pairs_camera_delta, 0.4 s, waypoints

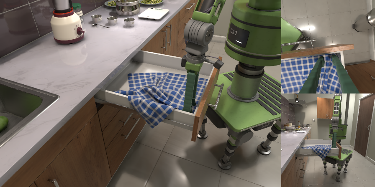R 205 50 934, 3 80 61, -43 56 -71, 35. Camera 1440, -4 -79 -61

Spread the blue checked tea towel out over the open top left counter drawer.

position x=-39 y=-118 z=+29 rotation rx=+0.3 ry=+0.3 rz=-0.4 grip=+4
